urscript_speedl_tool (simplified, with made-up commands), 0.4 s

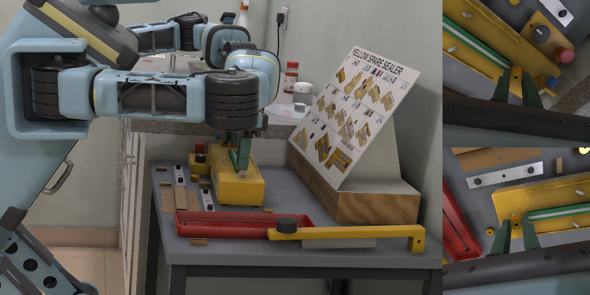R 85 443 1572, 0 100 0, -15 0 99, 20. L 65 443 1781, 0 100 0, -50 0 87, 20. Base. Camera 536, 2 25 97, 100 -9 0

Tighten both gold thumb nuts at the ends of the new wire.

right: speedl(in_tool([-0.001, -0.001, 0.000, 0.00, 0.00, 2.19]), a=5)
right: rq_move(223)
left: speedl(in_tool([0.000, 0.000, 0.000, 0.00, 0.00, 2.18]), a=5)
left: rq_move(223)
set_base([0.000, 0.000, 0.000])
